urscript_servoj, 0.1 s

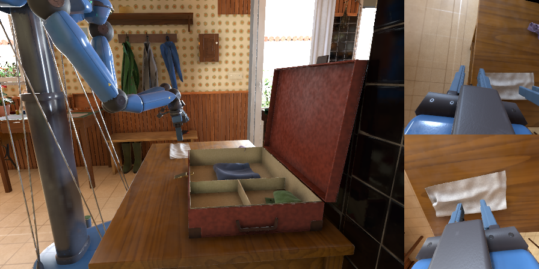R joints -46 24 72 -3 -91 41, 445 150 82, 10 2 -100, 9 -100 -1, 40. L joints 28 -5 113 17 -80 -30, 482 357 142, 54 -4 -84, -5 -100 1, 32. Torso joints 705. Base. Camera 505 -1019 388, 5 97 -24, 100 -6 -2
servoj([-0.8103, 0.4118, 1.2550, -0.0564, -1.5854, 0.7140]) # right
rq_move(147) # right
servoj([0.4891, -0.0852, 1.9778, 0.2977, -1.4003, -0.5165]) # left
rq_move(169) # left
set_torso([0.705])
set_base([0.000, 0.000, 0.0000])

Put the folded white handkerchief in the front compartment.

servoj([-0.8189, 0.4465, 1.2104, -0.0356, -1.6125, 0.7182]) # right
servoj([0.5082, -0.0715, 1.9868, 0.3028, -1.4253, -0.5425]) # left
set_base([0.000, 0.000, -0.0002])
